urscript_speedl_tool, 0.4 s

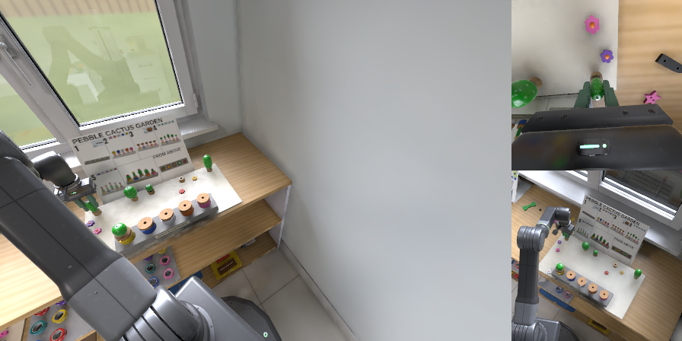R -670 641 468, 0 100 0, -85 0 -53, 23. Base. Camera 702, 0 69 73, 100 0 0

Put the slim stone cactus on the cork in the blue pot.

speedl(in_tool([0.003, -0.002, -0.072, 0.00, 0.00, 0.00]), a=5)
rq_move(225)
set_base([0.000, 0.000, 0.000])
